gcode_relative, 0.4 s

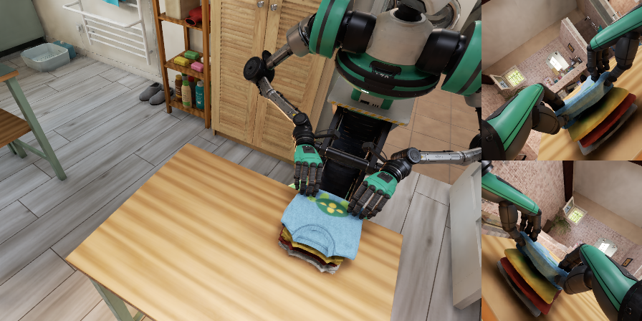R 461 -60 94, 57 29 -77, 68 34 64, 3, tips 16 39 124, 20 57 126, 3 56 125, -13 50 122, -28 52 110. L 464 63 95, 60 -22 -77, -72 26 -64, 3, tips 16 -39 123, 21 -58 126, 4 -56 125, -13 -51 122, -28 -52 109. Base. Camera 1062 -23 745, -65 -29 -70, -46 88 6

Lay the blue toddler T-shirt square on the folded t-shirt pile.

T1 G91 G1 X5.5 Y1.7 Z1.7 A0.0 B0.0 C0.0 S8.9
T1 M100 (thumb) -2.7 -26.6 11.5
T1 M100 (index) 1.5 16.8 6.1
T1 M100 (middle) 0.3 10.4 3.9
T1 M100 (ring) 0.7 10.2 -0.1
T1 M100 (little) -0.1 9.1 0.0
T2 G91 G1 X4.5 Y-4.4 Z1.5 A0.0 B0.0 C0.0 S10.4
T2 M100 (thumb) -3.5 27.3 11.3
T2 M100 (index) 1.0 -16.6 6.5
T2 M100 (middle) -0.7 -9.7 3.5
T2 M100 (ring) 0.8 -9.6 -0.2
T2 M100 (little) 0.0 -8.3 0.0
